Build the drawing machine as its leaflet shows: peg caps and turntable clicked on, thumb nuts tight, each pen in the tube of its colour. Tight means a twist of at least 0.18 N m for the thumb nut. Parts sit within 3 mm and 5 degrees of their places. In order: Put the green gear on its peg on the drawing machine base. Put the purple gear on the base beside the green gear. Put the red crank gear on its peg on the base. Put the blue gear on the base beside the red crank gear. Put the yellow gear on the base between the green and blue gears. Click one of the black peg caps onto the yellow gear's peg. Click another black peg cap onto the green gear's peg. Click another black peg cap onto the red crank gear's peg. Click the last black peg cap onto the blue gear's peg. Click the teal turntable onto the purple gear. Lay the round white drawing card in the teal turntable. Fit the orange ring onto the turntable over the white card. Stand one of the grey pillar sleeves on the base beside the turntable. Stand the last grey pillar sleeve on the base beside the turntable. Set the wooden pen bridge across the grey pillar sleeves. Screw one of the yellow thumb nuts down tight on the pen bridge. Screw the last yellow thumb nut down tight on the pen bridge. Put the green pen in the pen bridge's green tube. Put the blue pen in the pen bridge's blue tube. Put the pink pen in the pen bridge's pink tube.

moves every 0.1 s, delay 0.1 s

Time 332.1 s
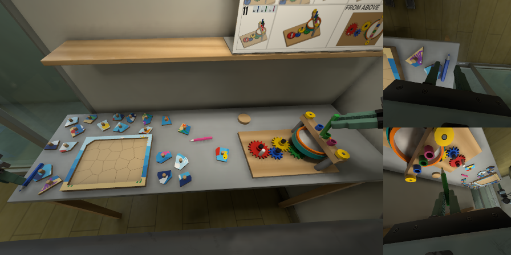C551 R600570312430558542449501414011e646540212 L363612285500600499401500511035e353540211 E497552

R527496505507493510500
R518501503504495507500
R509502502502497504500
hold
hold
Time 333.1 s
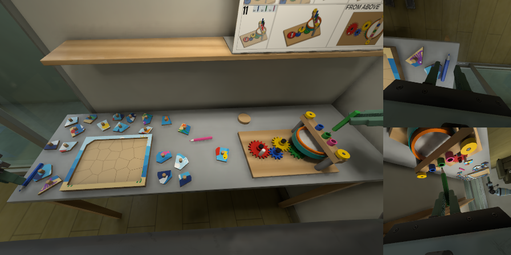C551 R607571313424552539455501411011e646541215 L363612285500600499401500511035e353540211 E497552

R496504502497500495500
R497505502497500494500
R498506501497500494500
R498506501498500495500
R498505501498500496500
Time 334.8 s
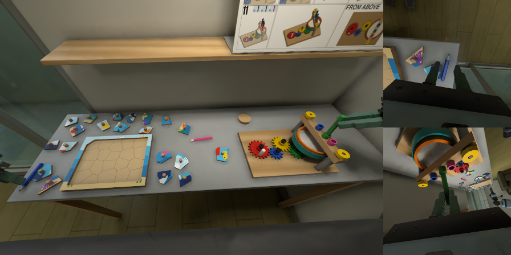C551 R605576314431563536455502411011e646541218 L363612285500600499401500511035e354540211 E497552

R500503500
R500503501
R499504501
R498504500
R500500500500500500500
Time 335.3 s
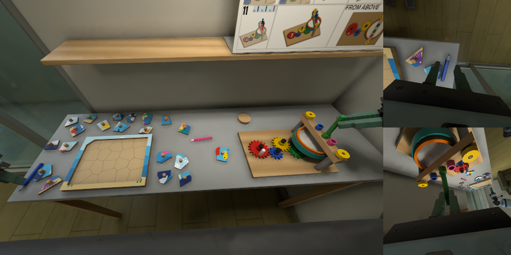C551 R605576314432564536455502411011e646541218 L363612285500600499401500511035e354540211 E497552

hold
hold
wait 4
R501501500
R502502500
R501502499
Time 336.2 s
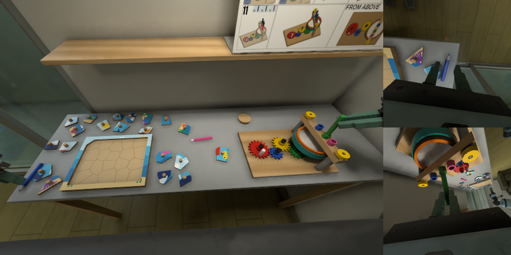C551 R605576314431563536455501411011e646541218 L363612285500600499401500511035e353540211 E497552

R500503500
hold
R500502502
R499502501
R498501500
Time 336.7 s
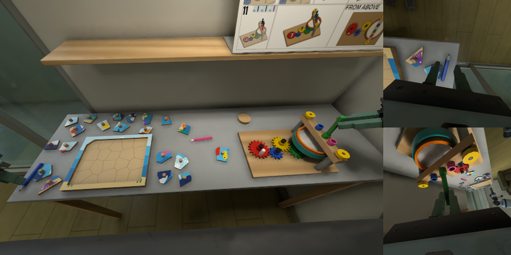C551 R605577314432564535455501411011e646541218 L363612285500600499401500511035e353540211 E497552

R498500501
R499500502501500502500
R500501501502500504500
R502501499503500506500
R503501498503500506500
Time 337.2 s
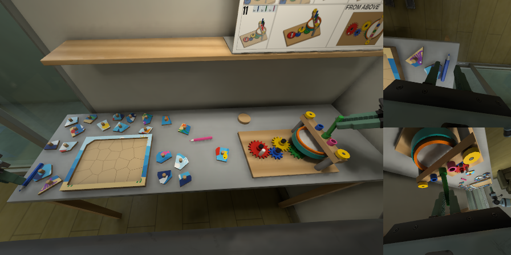C551 R605577314430561537455501411011e646541217 L363612285500600499401500511035e353540211 E497552

R503501498503500506500
R504501498503500506500
R504502498503500506500
R504502498502500505500
R503503499501505503500
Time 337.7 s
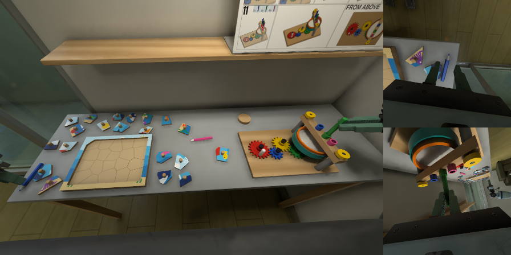C551 R607578313422549540455501411011e646541215 L363612285500600499401500511035e353540211 E497552

R501503500500510501500
R500503500500512499500
R500502500500512499500
R501503500500508500500
R501505500
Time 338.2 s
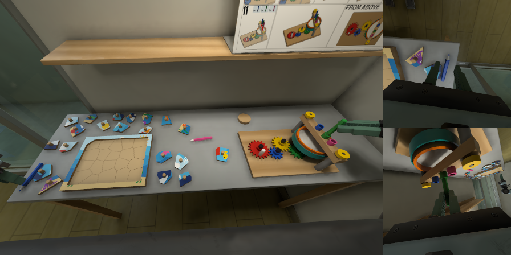C551 R607579314430548553440501420011e646540208 L363612285500600499401500511035e353540211 E497552

R501506500
R500506500
R500506500
R500506500
R500506500
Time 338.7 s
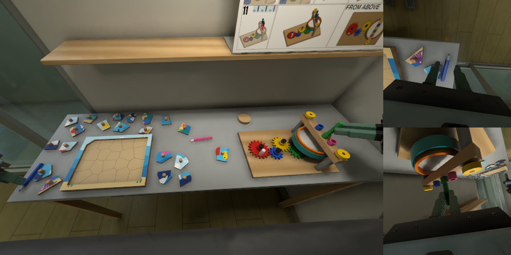C551 R607582314431548554439501421011e646540209 L363612285500600499401500511035e353540211 E497552

R500505500
R500505500
R500506500
R500506500
R500506500
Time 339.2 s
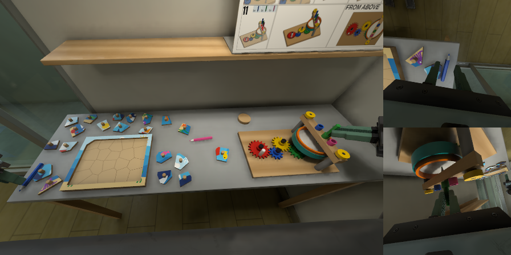C551 R607585313431548554439501421011e646541209 L363612285500600499401500511035e353540211 E497552

R500504500
hold
hold
R500501500500500500514
R500501500500500500505
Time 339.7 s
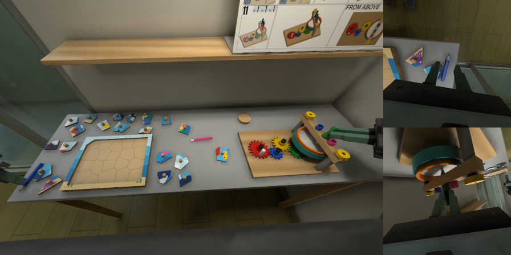C551 R607586313431548554439501421013e646541209 L363612285500600499401500511035e353540211 E497552

hold
hold
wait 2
L499506500500500500486
L499513500
L499516500
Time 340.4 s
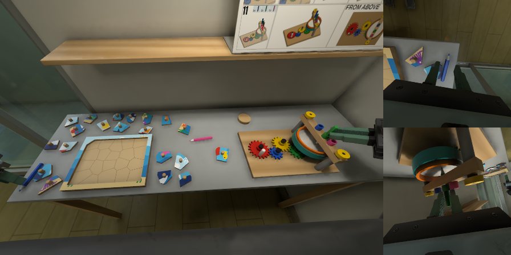C551 R607587313431548554439501421016e646541209 L363615285500600499401500511021e353540212 E497552

L499515500
L500514499
L501511500
L500506500
hold
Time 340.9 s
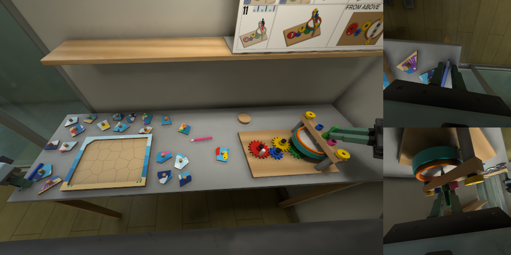C551 R607587313431548554439501421016e646541209 L363621285500600499401500511021e353541213 E497552

hold
L500501500500499500479
hold
hold
hold
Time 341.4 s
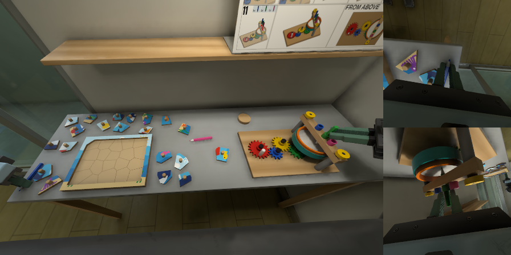C551 R607587313431548554439501421016e646541209 L363621285500600500401500510011e353541213 E497552

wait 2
R500491501 L499490500
R500482501 L501480500
R500479500 L511478501
R499479500499501499500 L522481502
R497482501498502497500 L536485505500499500500
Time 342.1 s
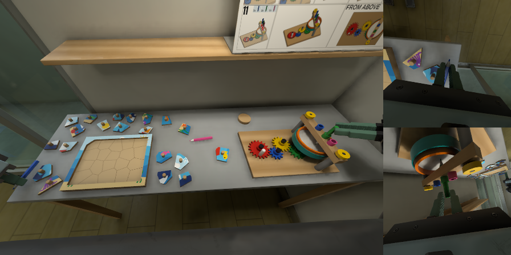C551 R607578314431548554438501421016e645540208 L368613285500600500401500510011e353540212 E497552

R494487502496504495500 L547490506
R489494502492507492500 L552492507500499500500
R486499503490509489500 L552493506500498500500
R485502503490509489500 L552495506
R486502503489509489500 L553496507500499499500
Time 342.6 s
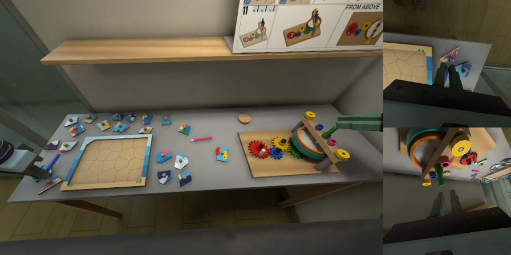C551 R602575315445564554430501428016e646536210 L392608288499600500400499507011e354546224 E497552

R486503502488510489500 L553497507500499499500e508514539
R486503502488510490500 L553498506500498500500e511514542
R486503502488510490500 L553499506e514516544
R486502502487510491500 L552501506500499499500e520516546
R486502501487510491500 L553500506500498499500
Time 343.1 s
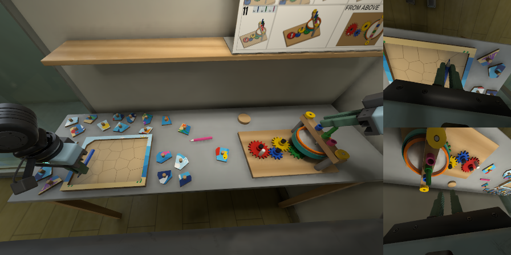C551 R594577316469584545419501442016e646539225 L421607291499600500400499505011e361555247 E497551

R486503501487510491500 L553500506
R486506500486510492500 L553500506500499500500
R486507500486510493500 L553500507500499500500
R486508499486510493500e487508541 L553500507500498499500e540509542
R486509499485510493500 L553500506
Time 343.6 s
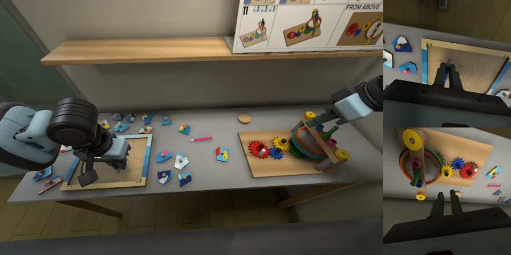C551 R586580316490597524408501460016e641545248 L453607295500600500400500501011e380562272 E497552

R486509499485509494500 L552501506500499500500
R486510498485509495500 L552502506500499500500
R486509498485509495500 L552504506500498500500
R485509498485509496500 L553507506
R485509499485510496500e482498526 L552509506501499499500e548504518
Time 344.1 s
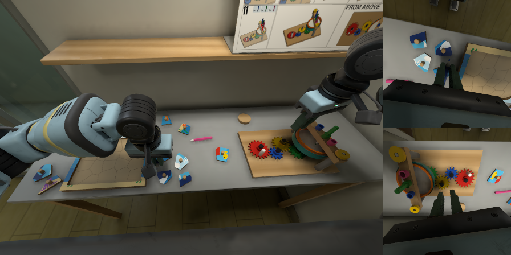C551 R578585315501600496403500476016e631549266 L481609298499600499400499499011e407567288 E497552

R485508499485510497500e482492524 L551510506501499499500
R485507498485509498500e483489522 L550511506501498499500
R486507498486509498500e484492519 L547512505
R489505499489507499500e487496514 L535511504
R491503500492505499500e490497510 L523510503500499500500
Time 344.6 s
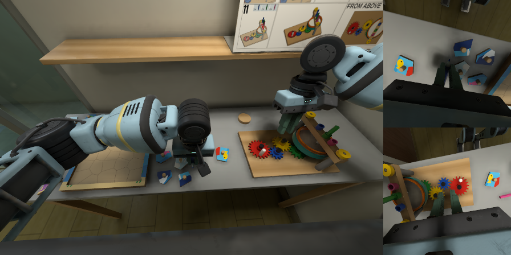C551 R570588314502595469400500493016e623545277 L506615300500600500400500496011e431569293 E497552

Re495498505 L511507502
R499500500499501500500 L503503501
R500500500
hold
hold
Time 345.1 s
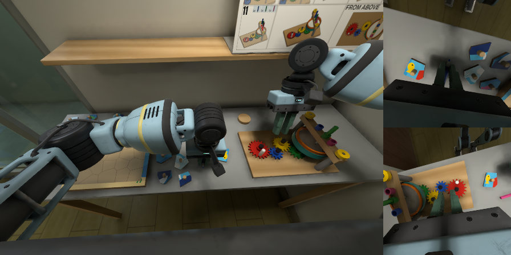C551 R569589314502594465400500496016e622545279 L509617301500600500400500495011e433570293 E497552

L500502500
L500504500
L500505500
L500505500
L500505500
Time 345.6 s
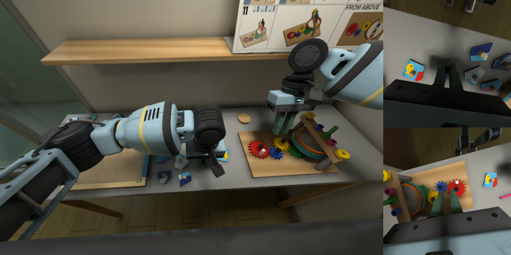C551 R569589314502594466400500495016e622545279 L509619301500600500400500496011e433571292 E497552

L500504500
L500504500
L500505500
L500505500
L500504500
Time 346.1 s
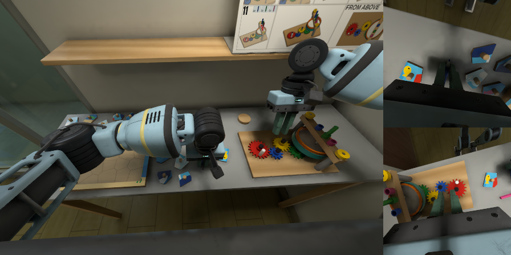C551 R569589315502594466400500495016e622545279 L509621301500600500400500496011e433572292 E497552

L500500500
hold
hold
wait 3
L501500500500500500514
L501500500500500500508
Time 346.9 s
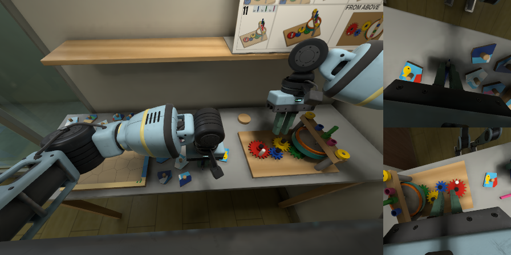C551 R569589314502594466400500495016e622545279 L509621301500600500400500496025e433572292 E497552

L500500500
hold
hold
hold
R491504493499500500508e499495501 L500493500500500500526
R480509484e497495503 L498486499
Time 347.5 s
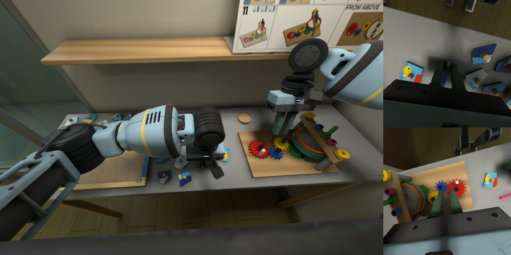C551 R568590313502594465400500495024e621544279 L509620301500600500400500495025e433571292 E497552

R470514477498500500500e494502506 L490480499
R463517472497500500500e489508510 L479479498
R457516473497500500500e482510515 L467479496e467484501
R453513477497500500500e476509519 L457481495e456479498
R449509484496500500500e468508523 L451482494e452481494
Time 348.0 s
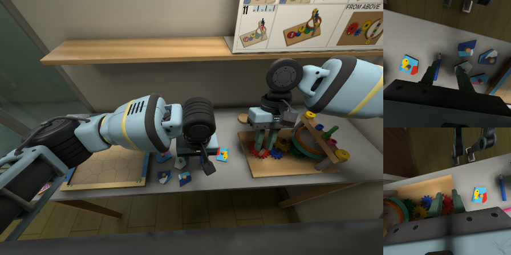C551 R547598300503592461400501495024e613547286 L496609299500600500400500495045e420564293 E497552

R448504493497500500500e462506524 L451483494e452487489
R448502499497500501500e457505524 L451483494e453490485
R450503504497501501500 L452483494e455490482
R455507511497500500500 L451483494499500500500e455489478
R462511519497500500500 L451483494
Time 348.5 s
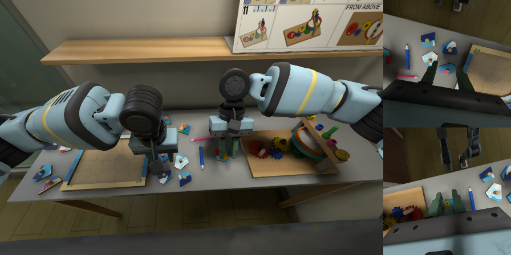C551 R520600301502589455400500495024e590550298 L469600296500600500400500495045e394558284 E497552

R469517528497500500500 L452484494
R476522533498500500500 L452483494
R485522526499500501500 L453484494
R492519517 L455486494
R497511508500500500500 L465494496
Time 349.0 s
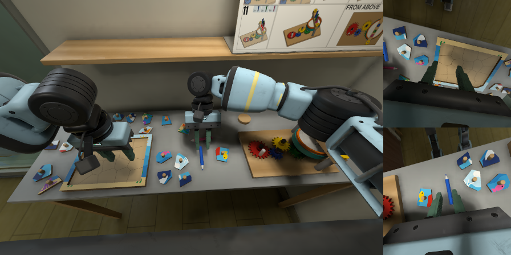C551 R508610314502587451400500495024e572556301 L443591293501600500400501496045e373552266 E497552

L478502498
L489503499
R501500501
hold
hold
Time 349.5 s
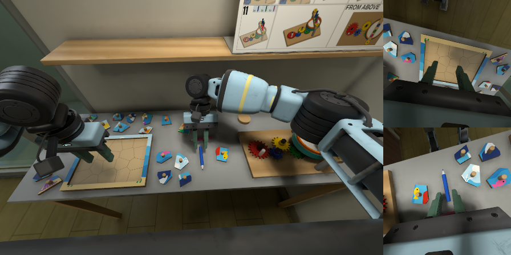C551 R508611315502587451400500495024e571556301 L437591293500600500400500496045e369552261 E497552

R501507500
R502514500
R502516500
R501514501
R500508500500501500500
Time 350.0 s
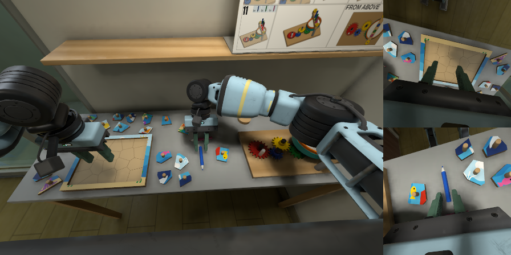C551 R509618315502587451400500496024e571560300 L437591293500600500400500496045e369551261 E497552

hold
R500500500
hold
R500500500500500500476
hold
hold
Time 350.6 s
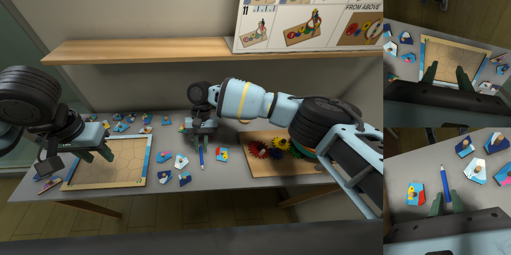C551 R509618315502587451400500496011e571560300 L437591293500600500400500496045e369551261 E497552

hold
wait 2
R500496500
R501491500501499500500
R507483499504497501500e513486501
R515476497507495501500e523481500
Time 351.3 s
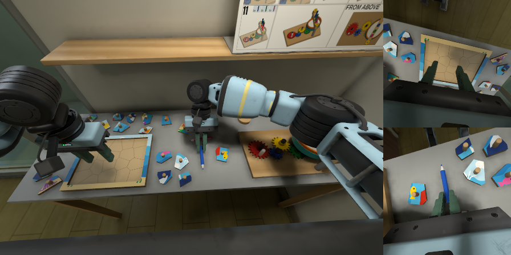C551 R511613315503589455400499493011e574557301 L437591293500600500400500496045e369552261 E497552

R523475495510493501500e530480498
R528476494513491501500
R530478494514490502500
R530477494514490503500
R530478494513490503500
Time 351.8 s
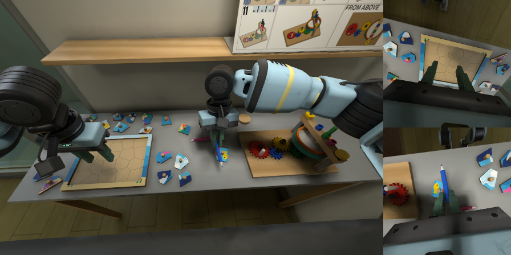C551 R525601312505597477403500478011e594547297 L437591293500600500400500496045e369552261 E497552

R530477494513490503500
R529477494513490504500
R528477493513490505500
R528477493513490505500e539488473
R529477494513490506500e539488468
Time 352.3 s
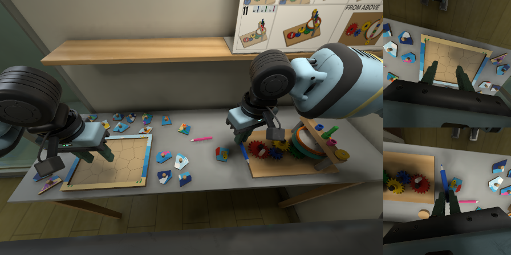C551 R540588308499600504409500460011e615540285 L437591293500600499400500496045e369552261 E497551

R529478495513490507500
R529479497513490507500
R531484502512490507500
R533488507512490508500
R534491510512490508500
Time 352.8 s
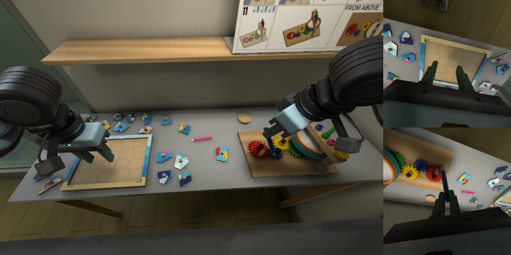C551 R559578308480594528419501441011e635539261 L437592293500600500400500496045e369552261 E497552

R534492511512490509500
R535492512511490510500
R535492512511490510500
R535492511511490510500
R534493511510490511500
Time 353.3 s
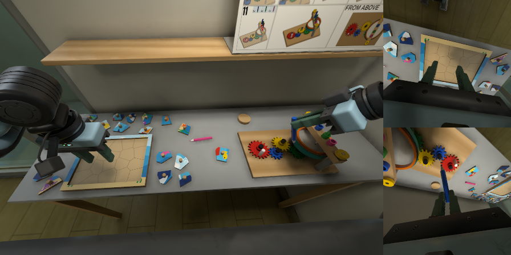C551 R576574314460583540430501428011e645541232 L437592293500600500400500496045e369552261 E497552

R534492511510489511500
R535492510510489511500
R535492510509490512500
R534492510509490512500
R533492509508490512500
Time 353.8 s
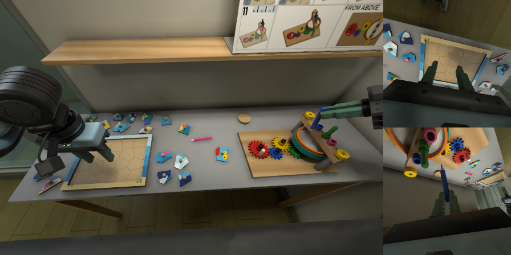C551 R597569320434561543447501415011e646540221 L437592293500600500400500496045e369552261 E497552

R531492508507491511500
R524497506506493509500
R516501505504495506500
R508503503502497503500
R502501501501499501500
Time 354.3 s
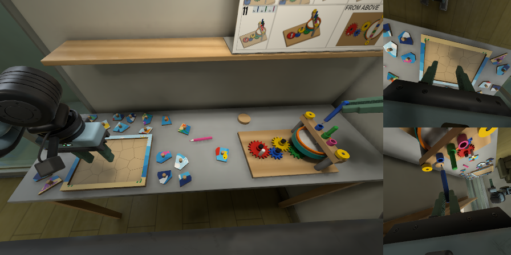C551 R606568322423549540455502411011e646541224 L437592293500600500400500495045e369552261 E497552

hold
hold
R499501500
R498503499498500498500
R497505499496500496500
